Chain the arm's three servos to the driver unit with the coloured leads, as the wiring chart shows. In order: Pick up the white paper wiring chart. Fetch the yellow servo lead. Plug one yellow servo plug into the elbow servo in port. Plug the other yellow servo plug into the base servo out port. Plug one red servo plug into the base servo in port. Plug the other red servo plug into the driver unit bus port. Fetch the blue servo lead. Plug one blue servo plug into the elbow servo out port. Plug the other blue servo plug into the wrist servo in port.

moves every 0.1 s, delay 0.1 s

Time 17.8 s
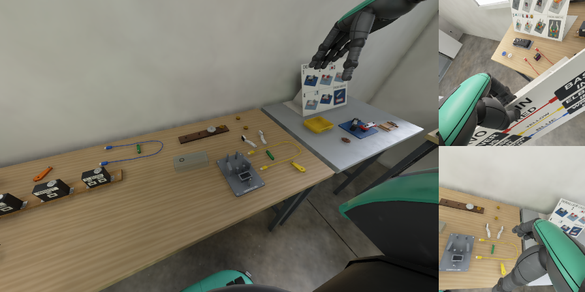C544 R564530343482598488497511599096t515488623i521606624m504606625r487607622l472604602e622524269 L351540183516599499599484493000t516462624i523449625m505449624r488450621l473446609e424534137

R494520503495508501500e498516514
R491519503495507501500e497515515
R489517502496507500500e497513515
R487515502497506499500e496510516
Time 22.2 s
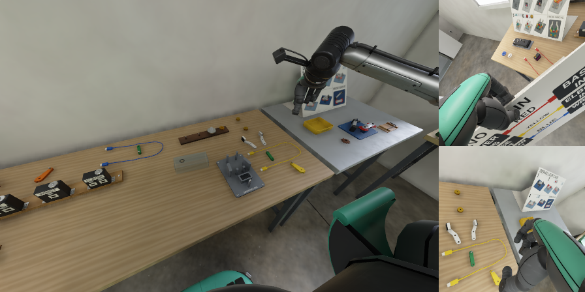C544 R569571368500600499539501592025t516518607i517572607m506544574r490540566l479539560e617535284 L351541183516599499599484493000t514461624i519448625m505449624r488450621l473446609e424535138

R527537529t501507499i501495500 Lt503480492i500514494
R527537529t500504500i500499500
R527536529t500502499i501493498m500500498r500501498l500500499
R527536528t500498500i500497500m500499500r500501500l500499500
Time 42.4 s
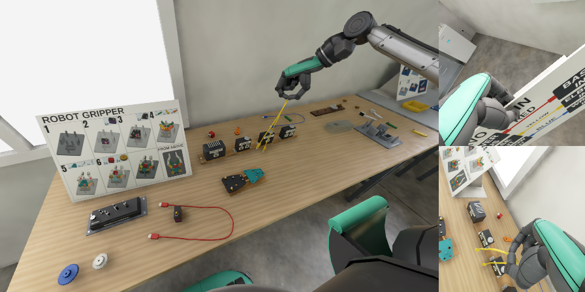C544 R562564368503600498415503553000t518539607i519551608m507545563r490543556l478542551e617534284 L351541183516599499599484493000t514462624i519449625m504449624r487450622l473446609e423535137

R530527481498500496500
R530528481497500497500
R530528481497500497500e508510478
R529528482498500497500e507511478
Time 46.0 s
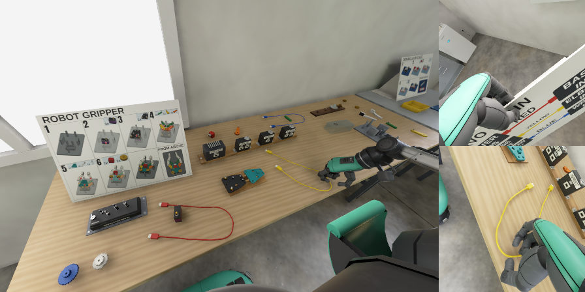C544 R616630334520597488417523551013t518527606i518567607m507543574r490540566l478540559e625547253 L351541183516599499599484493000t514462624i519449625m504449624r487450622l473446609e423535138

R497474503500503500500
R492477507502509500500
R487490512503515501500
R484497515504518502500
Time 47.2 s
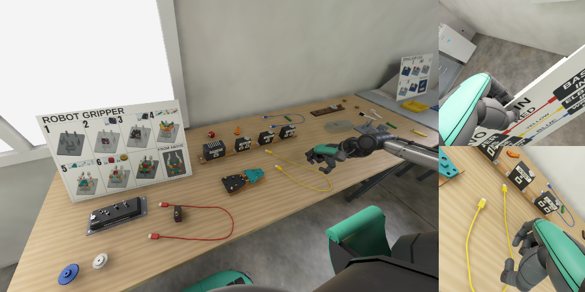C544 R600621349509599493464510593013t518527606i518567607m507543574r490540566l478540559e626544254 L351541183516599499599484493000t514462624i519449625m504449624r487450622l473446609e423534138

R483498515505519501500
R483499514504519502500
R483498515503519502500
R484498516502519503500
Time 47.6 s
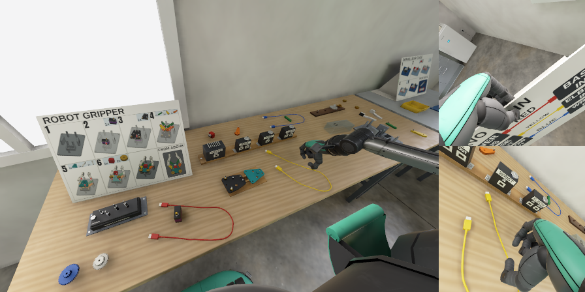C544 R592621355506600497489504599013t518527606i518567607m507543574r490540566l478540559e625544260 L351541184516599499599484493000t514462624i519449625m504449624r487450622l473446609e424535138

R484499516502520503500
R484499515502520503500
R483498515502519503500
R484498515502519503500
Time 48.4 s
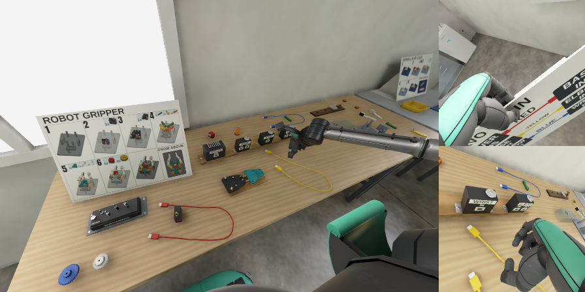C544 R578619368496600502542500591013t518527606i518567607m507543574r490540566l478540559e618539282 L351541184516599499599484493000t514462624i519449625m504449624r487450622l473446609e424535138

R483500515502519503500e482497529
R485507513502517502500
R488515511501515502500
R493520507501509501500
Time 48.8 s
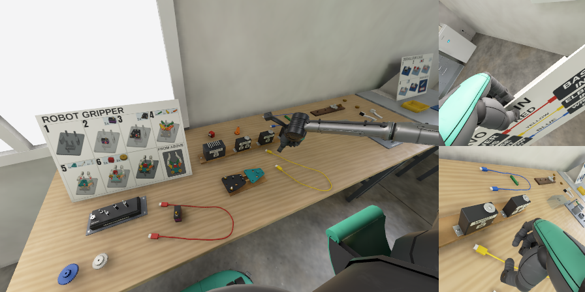C544 R572620373493600506564500577013t518527606i518567607m507543574r490540566l478540559e610538294 L351540183516599499599484493000t514462624i519449625m504449624r487450622l473446609e424534137

R498524502
R501517499500500500500
hold
R500500500
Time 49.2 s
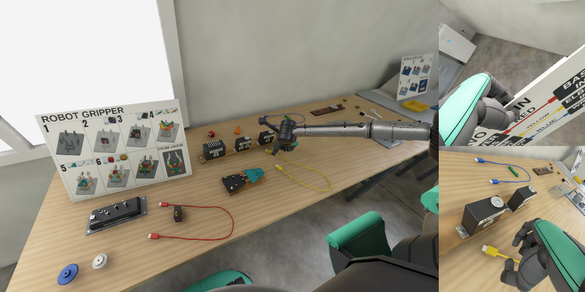C544 R570628374493600507568500573013t518527606i518567607m507543574r490540566l478540559e607539297 L351540183516599499599484493000t514462624i519449625m504449624r487450622l473446609e423534137

hold
hold
R499503502500496500500
R498506503500493500500
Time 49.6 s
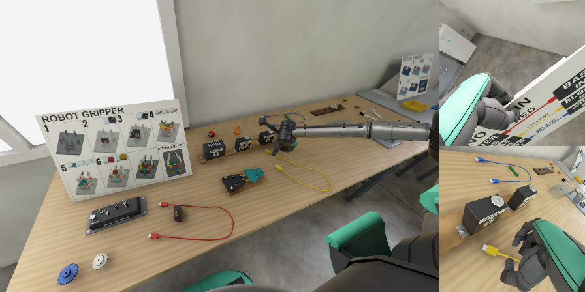C544 R570628375493600507568500574013t518527606i518567607m507543574r490540566l478540559e607539297 L351540183516599499599484493000t514462624i519449625m504449624r487450622l473446609e424534138

R498509504500490500500
R497510505500489501500
R497512505500489501500
R498512504500492500500
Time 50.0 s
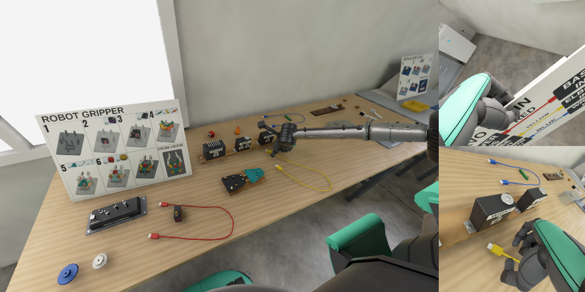C544 R569632376491599505556501583013t518527606i518567607m507543574r490540566l478540559e607540298 L351540183516599499599484493000t514462624i519449625m504449624r487450622l473446609e423534138

R500511502500495500500
R500509501
R500505500501500500500
hold
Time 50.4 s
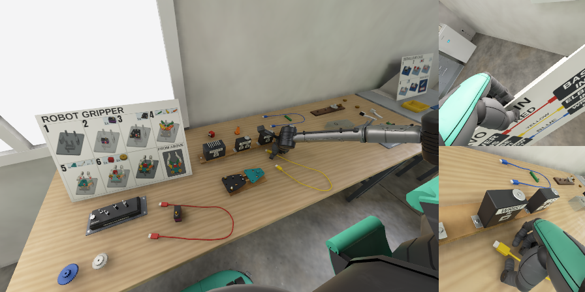C544 R569636378491599505551500586012t517528606i518566607m507543574r490540566l478540559e606541299 L351540183516599499599484493000t514462624i519449625m504449624r487450622l473446609e424534138

Ri499500501
R501503500
Rt500499501
hold
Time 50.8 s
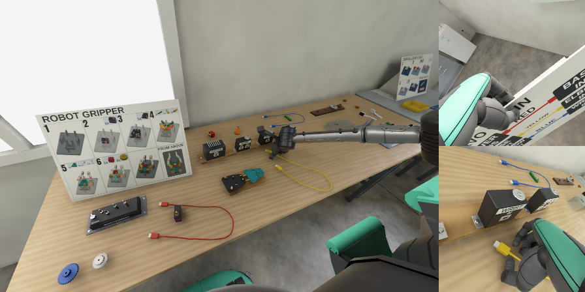C544 R569635378491599506551500586012t517528606i517566607m507543574r490540566l478540559e606541299 L351540183516599499599484493000t514462624i519449625m504449624r487450622l473446609e424534138

Rt500499501i499501501
Ri499501502
R500503499t500502501i500498501l501499501
Rt500505501i500496501 Lm500501499
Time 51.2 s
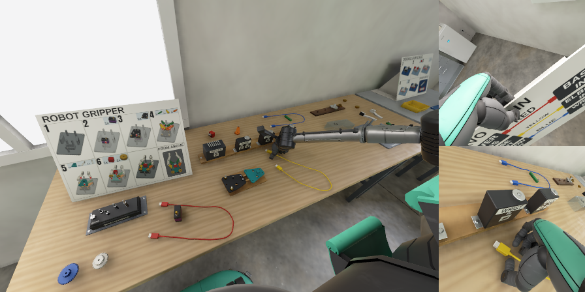C544 R569635378491599506551500586012t517527606i517566607m507543574r490540566l478540559e606541299 L351540183516599499599484493000t514462624i519449625m504449624r487450622l473446609e424534138

R500502499i500495500
Ri501495500
Ri501495500
Ri501495500
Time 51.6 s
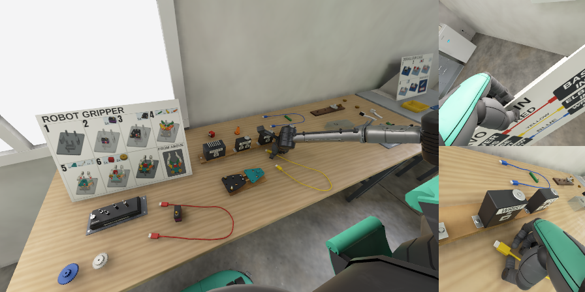C544 R568635377491599505551500586006t517532607i518561608m507543574r490540566l479539560e606541299 L351540183516599499599484493000t514462624i519449625m504448624r487450622l473446609e424534138

Rt500502500i500495500
R501501500t500503500i500495500
Rt500504500i500496500
R501502500i500496500
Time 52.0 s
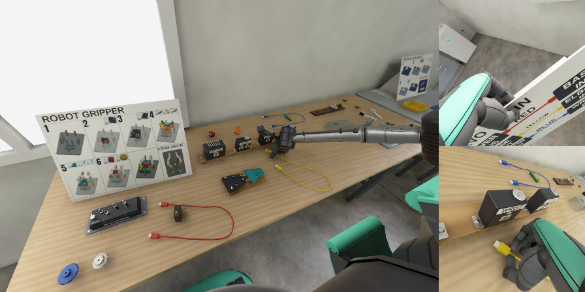C544 R568635377491599505551500586000t517534606i519555608m507543574r490540566l479539560e606541299 L351540183516599499599484493000t514462624i519449625m504448624r487450622l473446609e424534138

Rt500503500i500496500
Rt500503500i500496500
Rt500503500i500496499
Rt501504500i501496499
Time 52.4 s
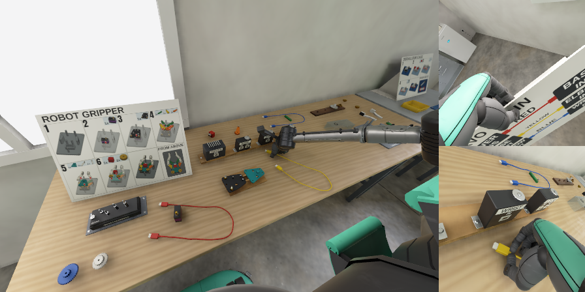C544 R568635378491599506551500586000t517537606i519552608m507543574r490540566l479539560e606541299 L351540183516599499599484493000t514462624i519449625m504448624r487450622l473446609e424534138

Ri501496499
Rt501500500i500499500
R501502500t500503498i500497498m500500499l500500499
Rt501505497i501495497m500500497r500500497l500500498
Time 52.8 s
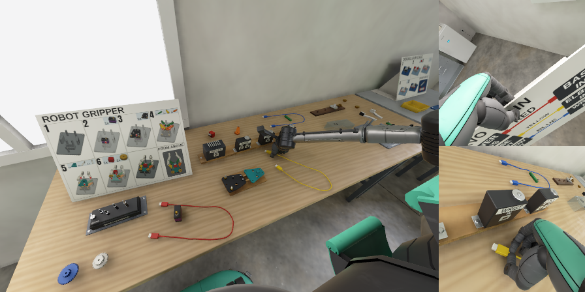C544 R568635377491599506551500586000t517537607i519551608m507543574r490540566l479539560e606541299 L351540183516599499599484493000t514462624i519449625m504448624r487450622l473446609e424534138

Rt501507497i501494496l501500497
Rm500500497r500500497l501501497
Rm500500497r500500497
Rm500500497r500500497l501501498
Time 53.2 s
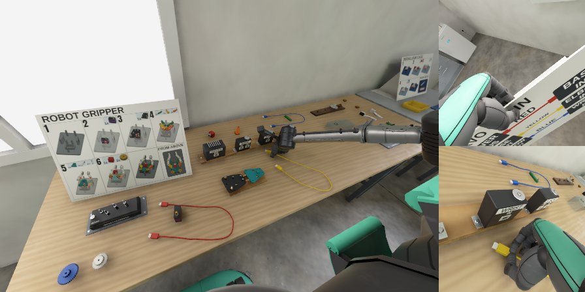C544 R569635377491599505551500586000t517538606i519550607m507544571r490540563l479539556e606541299 L351540183516599499599484493000t514462624i519449625m504448624r487450622l473446609e424534138

Rm500500497l500500498
R500498500m500500497r500500497l500500498
R501486500m500500497l500500498
R503475500500501500500t501506498i501495497m500500497r500501497l500501498
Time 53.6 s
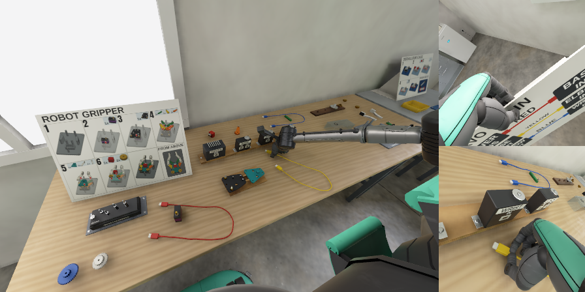C544 R568635377491599505551500586000t517538606i519550608m507544567r490540560l479540554e607540298 L351540183516599499599484493000t514462624i519449625m504448624r487450622l473446609e423534138

R512476499501508500500t501504499i501496498m500500497l500501498
R521485499502514500500t501503499i501497498m500501499l500501499
R526492499502518500500t501504498i501496497r500501500
R528496499502519500500t501503498l500500501
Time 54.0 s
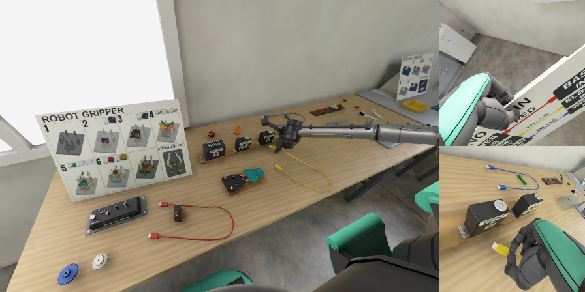C544 R574626377492599508562498578000t517538607i520551608m507544564r490541557l478541552e610539294 L351540183516599499599484493000t514462624i519449625m504448624r487450622l473446609e423534138

R528498499502520501500m500500501r500501501
R528498499502519501500i500496498m500500502
R528497499503519500500r500500501l501500501
R529497499503519500500
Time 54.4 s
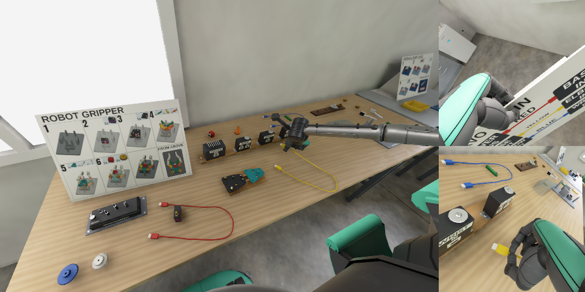C544 R586625377494599513581497558000t516538606i519551608m507544566r490542558l478541553e611540292 L351540183516599499599484493000t514462624i519449625m504448624r487450622l473446609e423534137

R528498499503519501500
R527498499502519502500
R522498499502516501500
R517498499502511501500
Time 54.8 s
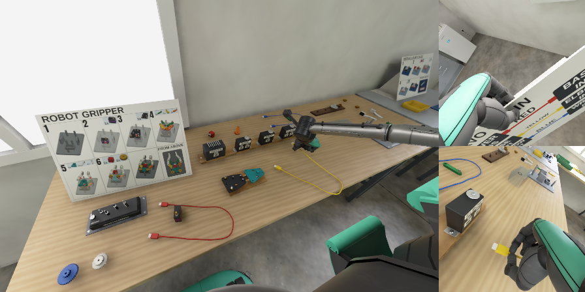C544 R597624377496598519594497534000t516537606i519551608m507545567r490542559l479541553e612540292 L351540183516599499599484493000t514462624i519449625m504448624r487450622l473446609e423534138

R509499500501506500500
hold
hold
hold
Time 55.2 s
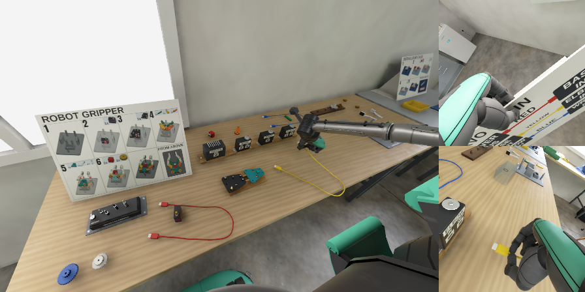C544 R601624377497598520596497527000t516537606i519551608m507545567r490542559l479541553e612540292 L351540183516599499599484493000t514462624i519449625m504448624r487450622l473446609e423534138

R498501506499498502500
R496502512498496504500
R493503518498495505500
R492504520497494505500
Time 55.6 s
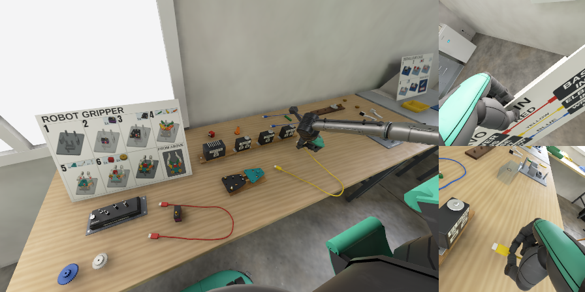C544 R599625380493598518595501530000t516537606i519551608m507545567r490542559l479541553e610540294 L351540183516599499599484493000t514462624i519449625m504448624r487450622l473446609e423534138

R492505522498496504500
R493505521499498502500t501504498i501496497
R493505516t501505498i501495497m500500499
R495503511i501496497r500501499l500500499
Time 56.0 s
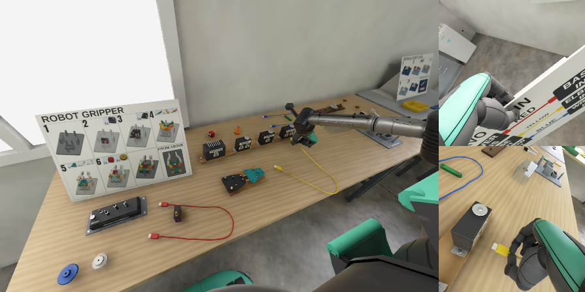C544 R596627388488598515594506535000t516537606i519551608m507545567r490542559l479541553e604541300 L351540183516599499599484493000t514462624i519449625m504448624r487450622l473446609e423534137

R498501506t502504499i501496498
Rm499500500l500499500
R500500500r500499501l500500501
R500500500t501504498m500500501
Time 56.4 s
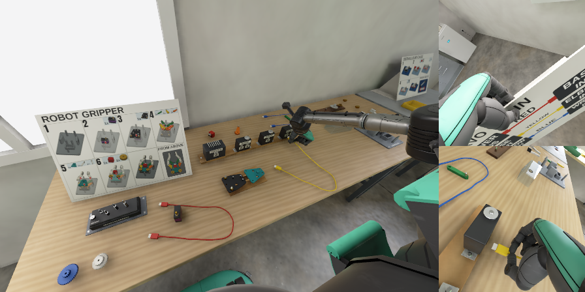C544 R595627390488598515594506535000t517538607i520551609m506544566r490542558l478540553e603541302 L351540183516599499599484493000t514462624i519449625m504448624r487450622l473446609e423534138

hold
R500500502499500501500
R500499503498501503500
R499499504497502504500
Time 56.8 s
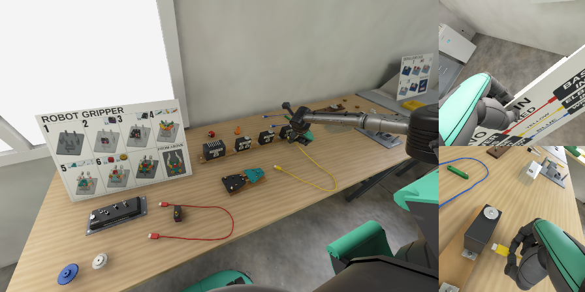C544 R595627391487598514594507534000t517538607i520551609m507544567r490541559l478541554e602542302 L351540183516599499599484493000t514462624i519449625m504448624r487450622l473446609e423534138

R499499505497502503500
R499500506498502502500
R499500505
R498500504
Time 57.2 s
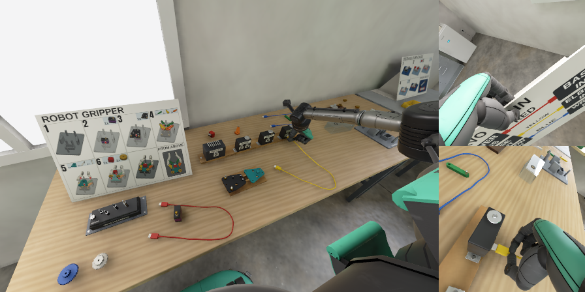C544 R594627393483598511594512531000t517538607i520551609m507545567r490541559l478541554e600542304 L351540183516599499599484493000t514462624i519449625m504448624r487450622l473446609e423534137

R499499504
hold
Ri500496497
Rt502505498i501495497m500500499r499501499
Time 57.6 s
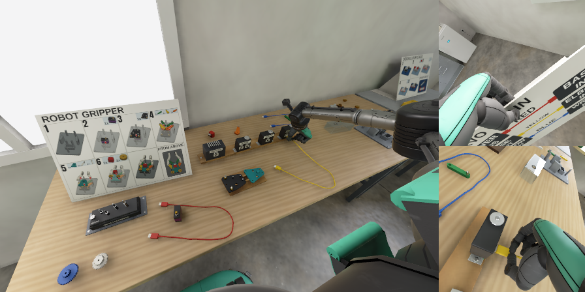C544 R594627394483598511594512531000t517538607i520551609m507545567r490541559l478541554e599542305 L351540183516599499599484493000t514462624i519449625m504448624r487450622l473446609e423534138

Rt502506497i501494496m500500498r499501498l500500499
Rt502507496i502493495
R497499504t502513493i502488491r500500499
R496499506t504518488i504483486l501500499
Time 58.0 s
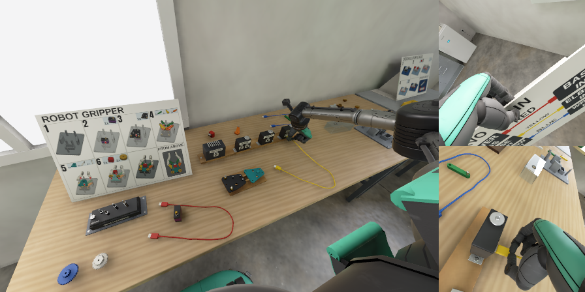C544 R594627394484598511594512531000t517538606i520551608m507545565r490542558l478541553e599542305 L351540183516599499599484493000t514462624i519449625m504448624r487450622l473446609e423534138

R495499507t503518488m500500499r500501499l501501499
R494500506
R493500506m500501499l500501499
R494499507r500500499
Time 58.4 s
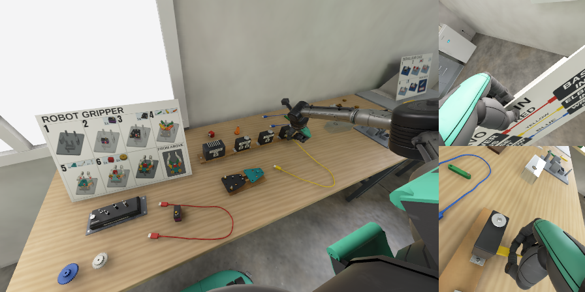C544 R593627395484598511594512531000t517540606i519550607m507545564r490543557l479542552e598543306 L351540183516599499599484493000t514462624i519449625m504448624r487450622l473446609e423534138

R494499508m500500499
R493499508
R494500506
R494498507
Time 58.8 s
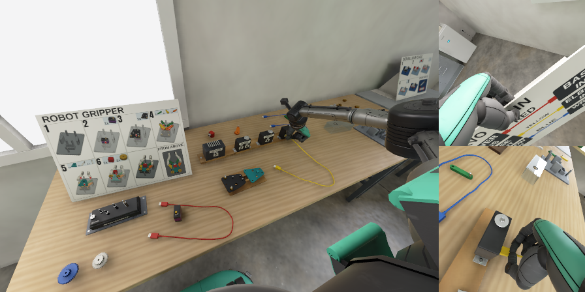C544 R592627396484598511594512531000t517540606i519550607m507545563r490543556l478542551e597543307 L351540183516599499599484493000t514462624i519449625m504448624r487450622l473446609e423534138

R493498508
hold
hold
R501500500
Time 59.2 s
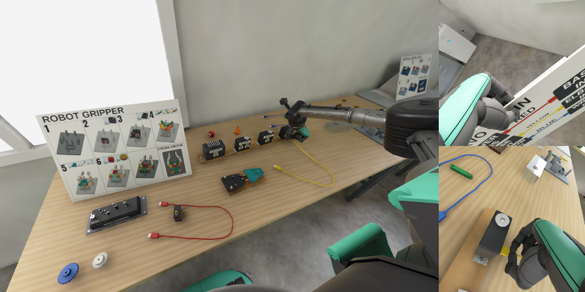C544 R592627396484598511594512531000t517540606i519550607m507545563r490543556l478542551e596543308 L351540183515599499599485493000t514462624i519449625m504448624r487450622l473446609e423534138

R502500498t503514492i503486490
R502500498500499500500t502511494i502489493
Rt502508496i502491495m500501499r500501498l500500499
Rt501504498i501495497m500501498l500501498
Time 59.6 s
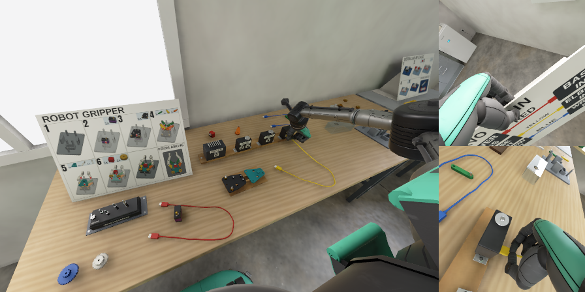C544 R593627394483598512594512532000t517539606i520550608m507545563r490543556l478542551e599542305 L351540183516599499599484493000t514462624i519449625m504448624r487450622l473446609e424534137

Ri501495497m500500499r500501499l500500499
Rt501504498i501496497m500499502r500500501l501499501 Lm500501500
Ri500497497m500499504r500499503l501498503
R502500499m500499504r500498504l501499503
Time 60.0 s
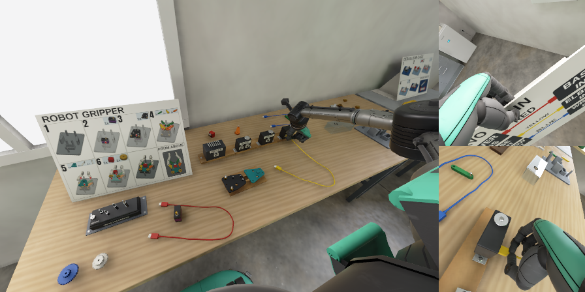C544 R593627395483598511594512532000t517538607i520551608m507545563r490543556l478542551e599543305 L351540183516599499599484493000t514462624i519449625m503448624r487450622l473446609e423534138

Rt501504498m500499504l501499503
Rr500499502
hold
Ri501495497
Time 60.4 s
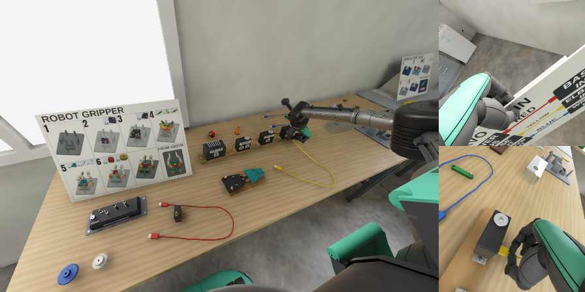C544 R593627394483598511594512532000t516538607i519551608m507544567r490541559l479540554e599543305 L351540183516599499599484493000t514462624i519449625m503448624r487450622l473446609e424534137

Rt501505498m500501499
Rt502504498i501497497m499500500
Rt501498499i499504499m499500502r500500502l500500502
Rt501493500i499512500m499501504l500500503
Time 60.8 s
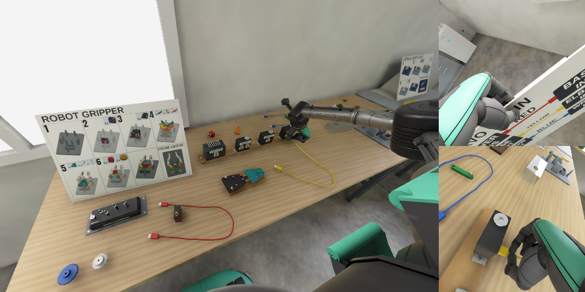C544 R593627394483598511594512532000t517538607i519551608m506544567r490541560l479540554e599543305 L351540183516599499599484493000t514462624i519449625m503448624r487450622l473446609e424534137

Rt500490501i498514500m500501504r500497504l500500503
Rt500491502m500501504r500498504l500500503
Rt500496500m500500502
Rm500500502
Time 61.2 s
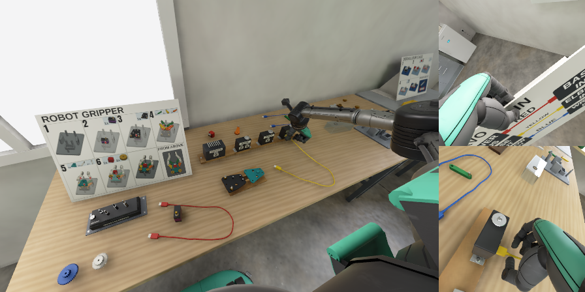C544 R593627394483598511594512532012t517528608i518565608m506545572r490539564l478540558e599543305 L351540183516599499599484493000t514462624i519449625m503448624r487450622l473446609e423534138

Rr500501501l500499501
R501495500m500499501r500501501
R501486499m500499501
R501477498
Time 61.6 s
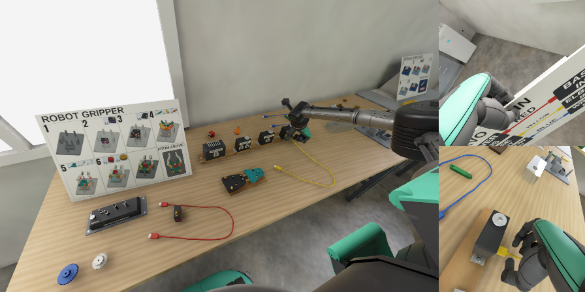C544 R593626394483598511594512532012t517528607i517566608m506544573r490540566l478539559e600542304 L351540183516599499599484493000t514462624i519449625m503448624r487450622l473446609e423534137

R501471498m500500501
R500476499l501500500
R500488500
R500498500
